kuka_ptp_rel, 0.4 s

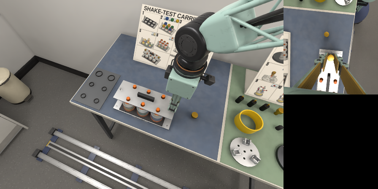R joints 27 33 102 -1 45 155, 702 -349 115, -1 -1 -100, 3 100 -1, 28. Torso joints 59. Base. Camera 713 -27 680, 20 -47 -86, -92 -39 0

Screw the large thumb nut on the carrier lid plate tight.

PTP_REL {A1 0.00, A2 0.01, A3 -0.02, A4 0.00, A5 0.01, A6 0.58}
GRIP(44.4)
